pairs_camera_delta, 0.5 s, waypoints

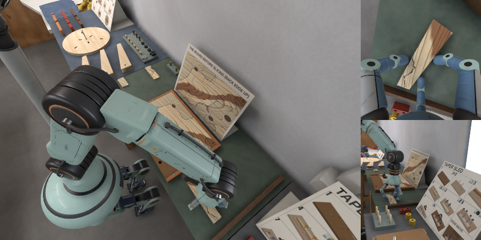R 91 287 629, -5 56 83, 84 -43 34, 57, tips 0 -36 139, 31 19 139, -32 19 139. Base. Camera 693, 0 -54 -84

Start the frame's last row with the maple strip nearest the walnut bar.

position x=+0 y=+3 z=+5 grip=-13 thumb thumb_x=+0 thumb_y=+5 thumb_z=-2 index index_x=-2 index_y=-2 index_z=-1 middle middle_x=+3 middle_y=-2 middle_z=-2 | base forward=+0 left=+0 turn_left=+0.0
